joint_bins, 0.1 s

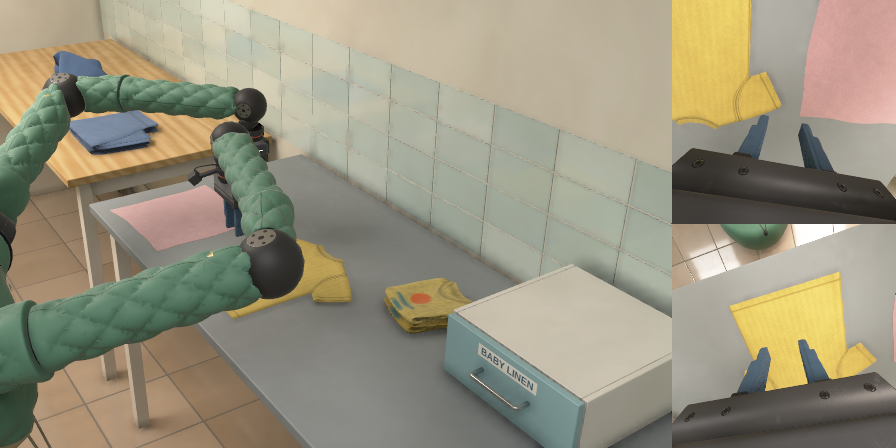R joints 104 8 -87 99 104 -93 77, 630 223 162, 0 0 -100, -24 97 0, 40. L joints 129 66 -123 103 105 -90 44, 725 497 147, 0 0 -100, -21 98 0, 43. Torso joints 463. Base. Camera 364 -1455 1020, 26 85 -45, 96 -29 1

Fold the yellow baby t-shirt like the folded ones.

128 123 128 127 128 128 130 82 126 128 128 129 127 131 132 88 128 128 128 128
